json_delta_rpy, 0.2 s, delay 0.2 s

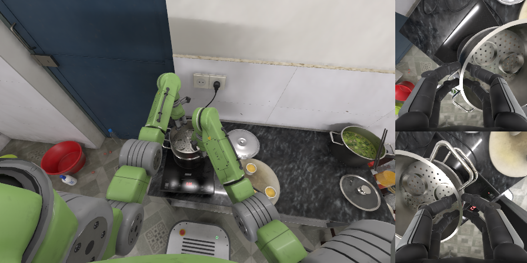R 452 37 996, 8 6 -100, -69 -72 -9, 4, tips 18 -12 146, 18 8 146, -18 9 146, -18 -10 147. L 577 167 995, -5 -6 -100, -69 -72 8, 4, tips 18 12 146, 18 -8 146, -18 -8 146, -18 11 146. Base. Camera 104 9 1663, 55 7 -83, 12 -99 0

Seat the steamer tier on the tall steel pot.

{"right": {"grip": 0.28, "thumb": {"thumb_x": 0.0, "thumb_y": -3.5, "thumb_z": -0.4}, "index": {"index_x": 0.0, "index_y": 5.4, "index_z": 0.3}, "middle": {"middle_x": 0.0, "middle_y": 5.3, "middle_z": 0.3}, "ring": {"ring_x": 0.0, "ring_y": -2.4, "ring_z": -0.6}}, "left": {"grip": 0.26, "thumb": {"thumb_x": 0.0, "thumb_y": 3.5, "thumb_z": 0.5}, "index": {"index_x": 0.0, "index_y": -3.4, "index_z": 0.4}, "middle": {"middle_x": 0.0, "middle_y": -4.3, "middle_z": 0.4}, "ring": {"ring_x": 0.0, "ring_y": 4.1, "ring_z": 0.4}}}
